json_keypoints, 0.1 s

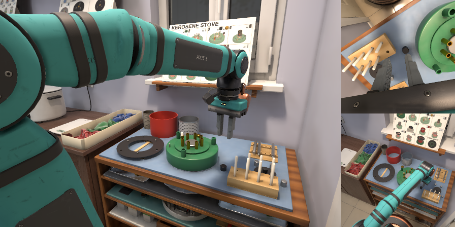R 481 -31 185, 0 2 -100, 9 100 2, 26. Camera -87 -268 449, 73 61 -31, 63 -78 -3
{"arm": {"points": [480.3, -33.3, 305.0, 478.8, -54.0, 184.6, 482.8, -8.4, 185.4]}}

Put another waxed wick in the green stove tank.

{"arm": {"points": [471.6, -74.5, 288.0, 468.5, -97.0, 168.0, 475.3, -51.8, 168.0]}}
